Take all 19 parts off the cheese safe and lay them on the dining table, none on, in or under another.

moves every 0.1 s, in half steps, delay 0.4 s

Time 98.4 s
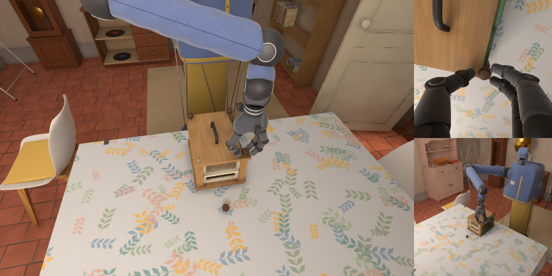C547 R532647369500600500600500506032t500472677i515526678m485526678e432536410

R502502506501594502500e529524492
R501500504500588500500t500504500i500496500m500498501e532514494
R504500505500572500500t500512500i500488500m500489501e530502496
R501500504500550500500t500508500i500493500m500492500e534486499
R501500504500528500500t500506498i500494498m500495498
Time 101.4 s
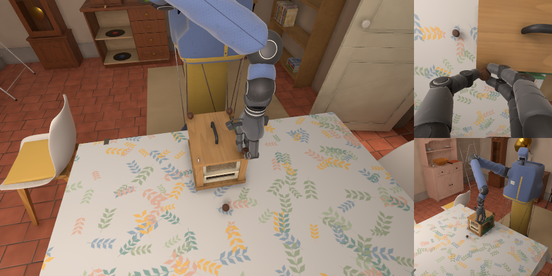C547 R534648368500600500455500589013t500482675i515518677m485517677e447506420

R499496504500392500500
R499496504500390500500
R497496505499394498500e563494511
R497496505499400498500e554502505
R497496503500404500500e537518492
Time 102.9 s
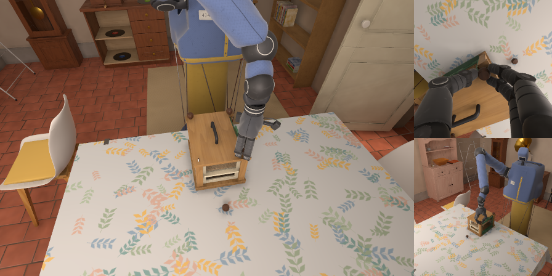C547 R533647369500600500461500408020t500478676i515520678m485519677e459490430

hold
hold
R497500503
hold
hold
hold
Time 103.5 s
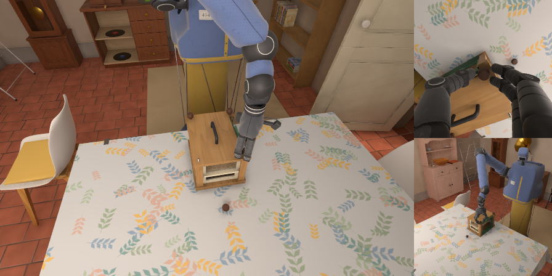C547 R533647369500600500461500408032t500472676i515526678m485526677e460490430

R501502502500544500500e491566459
R503502501500590500500
R498504501500610500500
R501502502500610500500
R501500502500610500500
R501500502501608502500
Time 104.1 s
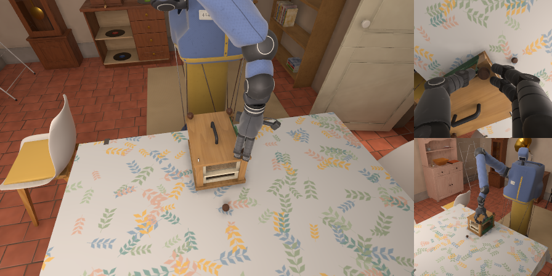C547 R534647369500600500443500418032t500472676i515526678m485526677e454496426

R500502500499608503500e506568466
R502502499498606501500
R501502502500606500500
R499502503500604500500e508566472
R498502501501604502500
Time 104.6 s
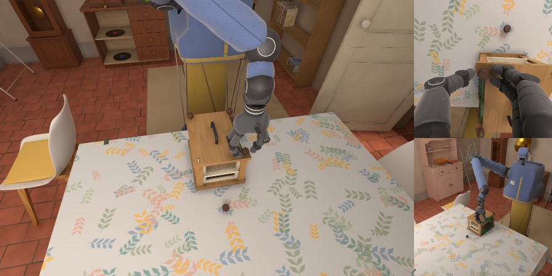C547 R533647369500600500401500514032t500472676i515526678m485527677e445507420

R501502502501604502500
R499502503498604501500
R499502503498604501500e512558479
R499500503500606500500
R499502503501604502500
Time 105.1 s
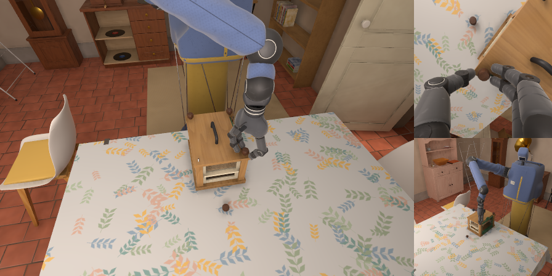C547 R533647368500600500447500585032t500472676i515526678m485527677e439518415

R497502505501602502500e517558482
R499502504500600500500
R499500504500600500500
R500502506501600502500e520550485
R500502506499600503500
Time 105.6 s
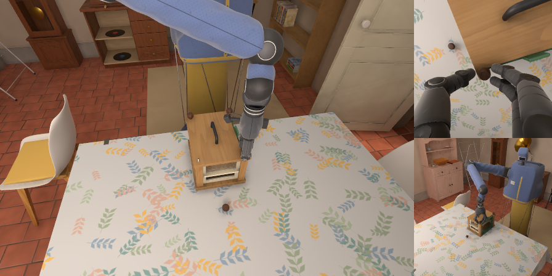C547 R533647368500600500539500592032t500472676i515526678m485527677e434528412

R502500506498602501500
R499502504500600500500e519548487
R500502506500598500500
R502500506500600500500
R504500505500598500500e526542489
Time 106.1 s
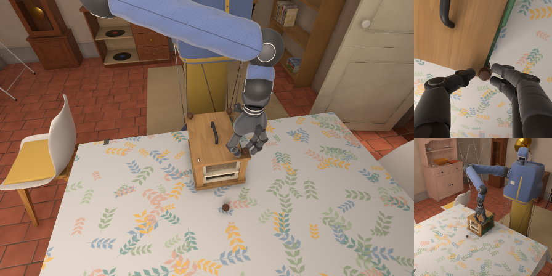C547 R532647369500600500597500525032t500472676i515526678m485527677e431536410

R504502505500592500500e529526492
R504500505500588500500t500502500i500497500m500498500e532516494
R501500504500572500500t500511500i500489500m500490500e532502496
R501500504500550500500i500489500m500489500e535484499
R501500504500528500500t500501500i500499500m500499500
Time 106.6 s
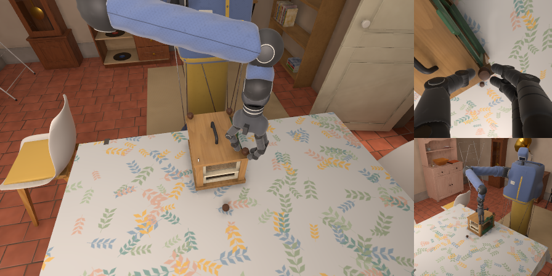C547 R532647369500600500580500439032t500472676i515526678m485527677e430542409

Rt500507496i500495497m500497498
Rt500518491i500487494m500489495
Rt500520491i500485494m500487495
R501498502500494500500t500520491i500485494m500488495
R501498502500462500500t500523489i500484493m500487495e535500497
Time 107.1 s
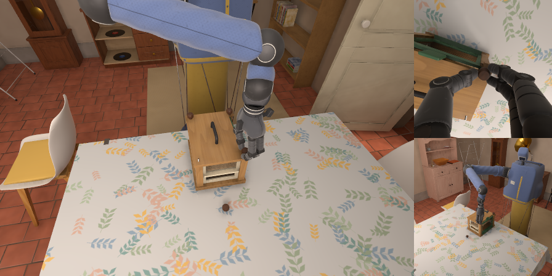C547 R533647369500600500542500409020t500478677i515520678m485520678e431537410

R501498502500424500500t500524489i500482493
R500496500500404500500t500525488i500481492m500485494
R500496500500400500500e534490499
R500498500500398500500
R500496500500398500500e540484501
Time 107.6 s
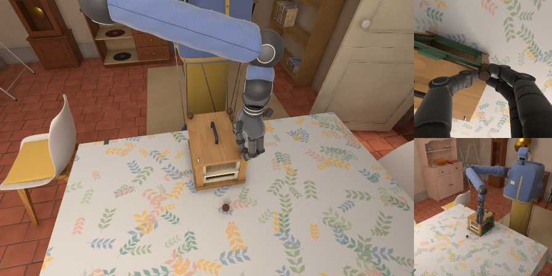C547 R532648369500600500557500418014t500481675i515518677m485516676e432534411

R500496500500398500500
R503496501500400500500
R503496501500400500500e547484501
R503496501500398500500
R503496501500396500500
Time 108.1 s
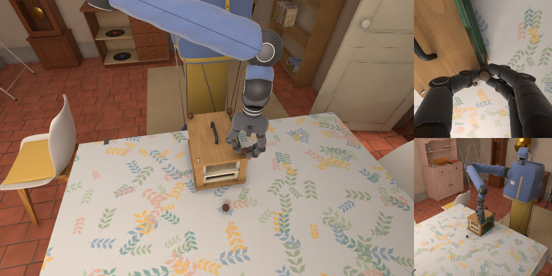C547 R532648369500600500600500496014t500481675i515518677m485517676e434526413

R503496501500396500500e549488503
R501496504498396501500
R501496504498396501500
R501496504500396500500e554486503
R501496504500396500500
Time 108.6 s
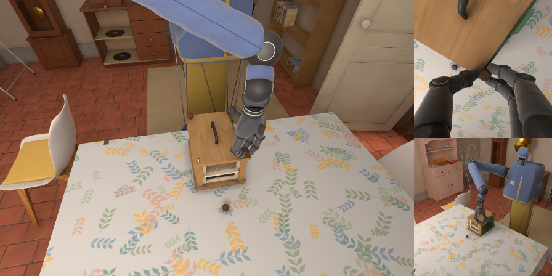C547 R533648368500600501555499584014t500482675i515518677m485517676e439516416

R501496504500396500500e555486507
R500496506500392500500
R500496506500392500500e558486508
R499496504499390498500
R499496504499390498500
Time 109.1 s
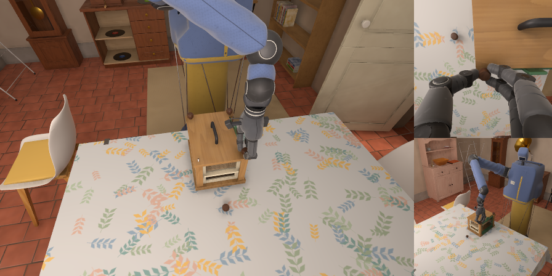C547 R533648368500600500473500596014t500481675i515518677m485517676e446506420

R497496505499390498500e563492511
R497496505500392500500
R497496505500396500500
R497496505499402498500
R497496503501404497500e535520491
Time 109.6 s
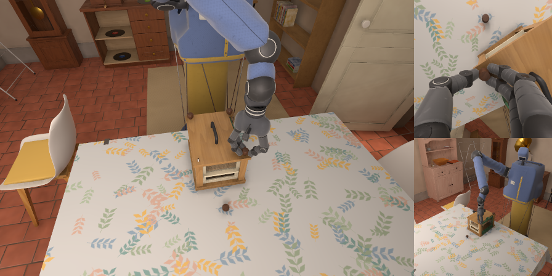C547 R534648369500600500404500528014t500481675i515518677m485517676e456495427

R497496503502404499500e521530482
R497496503500406500500t500521490i500483493m500487495e516536478
R497496503500422500500t500509497i500493498m500494499e506542473
R499496503500444500500t500499500i500501500m500501500e495552466
R499498503502470499500t500498500i500502500m500502500
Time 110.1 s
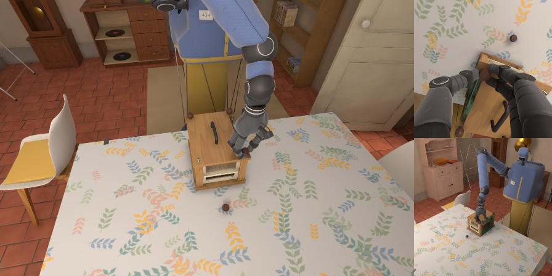C547 R534648369500600500420500440014t500481675i515518677m485517676e463489431

Rt500497499i500502499m500503499
R501498502500498500500t500497500i500503500m500504500
Rt500498500i500503500m500503500
R501502504500504500500t500499500e513542475
R501502504500538500500e493562460
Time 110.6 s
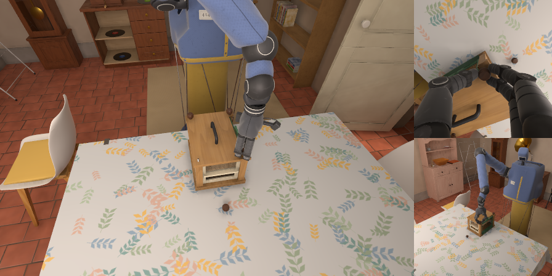C547 R533647369500600500461500408020t500478675i515521677m485519676e459491429

R501502502500578500500
R498502501500604500500
R501502502500610500500
R500502500498610501500t500498500i500501500m500502500
R501502502499610503500t500497501i500502501m500503501
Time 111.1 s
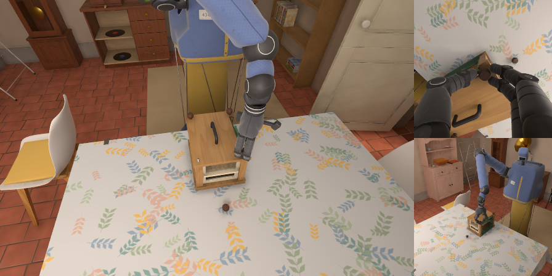C547 R534647369500600500446500416025t500476675i515523677m485523677e454495426

R501502502501610502500t500497501i500502501e502570468
R500502500500608500500i500502501m500502501
R500502500498604501500
R498500501498602501500
R499502503500604500500m500501500e510562473
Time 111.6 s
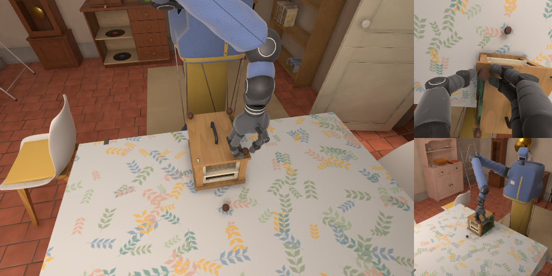C547 R534647369500600500400500501028t500474676i515525678m485524677e445507420

R499502503500604500500
R499502503501604502500
R499502503501606502500t500499500
R499502503500606500500e516558480
R499502503498604501500
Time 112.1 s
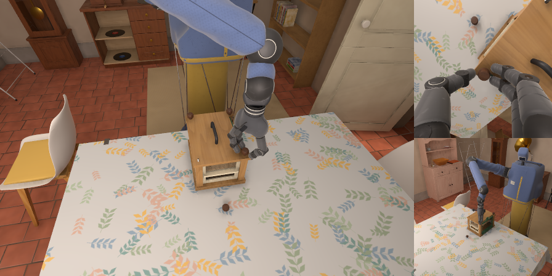C547 R533647368501600500452501587031t500473676i515526678m485526678e439517416

R499500504500602500500
R497502505501600502500
R497502505501600502500e520556483
R500502506501600502500
R502500506500600500500e521546487
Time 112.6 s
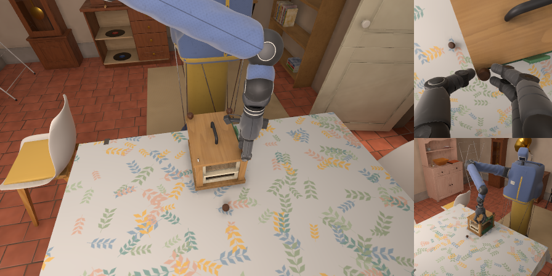C547 R533647368500600499535500594032t500472676i515526678m485526678e434527412

R502502506500600500500
R499500504498600501500
R499500504498602501500
R502502506501600502500e521546489
R504502505500596500500
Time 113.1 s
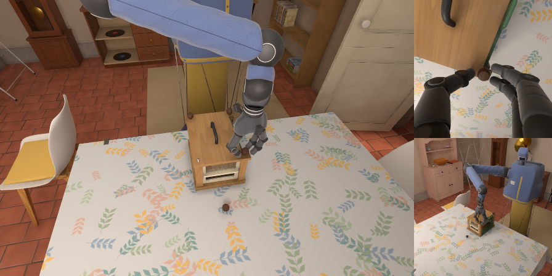C547 R532647369500600500598500520032t500472676i515526678m485526678e432535411

R504502505500594500500e525530492
R502502506500590500500t500501500i500498500m500499500e527522493
R504498505500574500500t500509500i500490500m500491500e532504496
R502500506500556500500t500511500i500489500m500489500e535486499
R501498504500532500500t500510500i500494499e538480500
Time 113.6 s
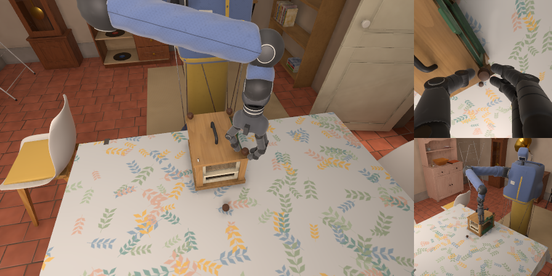C547 R532647369500600500581500442032t500472676i515526678m485526678e430542409

R501500502500512500500t500501499m500499499
Rt500511495i500490496m500491496
Rt500521489i500483493m500483492
Rt500527486i500479491m500479491
Rm500482493
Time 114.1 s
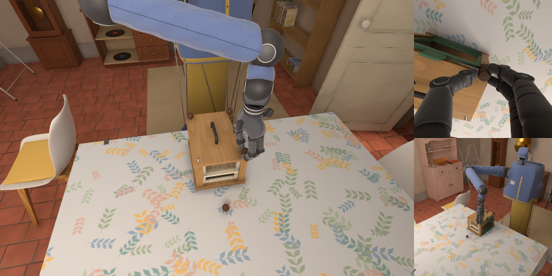C547 R533647369500600500542500409018t500479677i515519678m485520679e432536410

R501498504500488500500m500482493
R499498503500450500500t500526488i500480492
R499498503500416500500
R501498502500402500500e538486500
R501498502501400502500
